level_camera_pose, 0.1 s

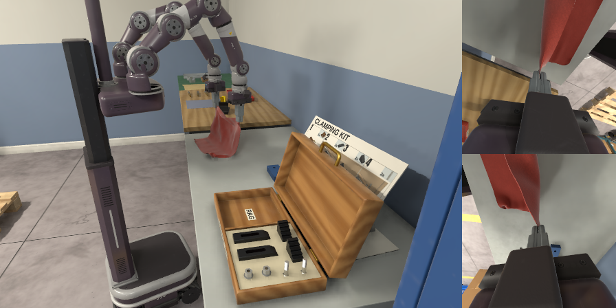R 31 394 1279, -2 100 -1, 89 2 46, 1. L -85 390 1516, 0 100 -1, -89 0 -45, 2. Base. Camera 572, -1 40 91, 100 1 0
R508599570498600499589502546001 L479597629500600499411500455002 B500500500

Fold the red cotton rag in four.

R514606573499600499589501546000 L485605632501600500411501455000
